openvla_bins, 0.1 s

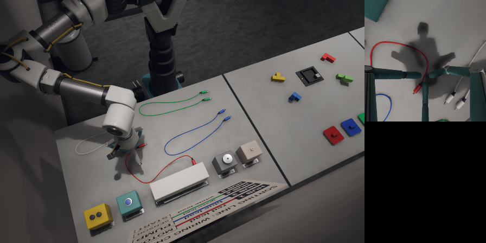R -201 123 943, -5 43 90, -51 -79 34, 21, tips 0 -17 168, 15 8 168, -14 8 168. Base. Camera 910, 5 -43 -90

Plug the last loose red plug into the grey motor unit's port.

131 127 133 128 128 128 30 128 128 128 128 128 128 128 128 128 128 128 128
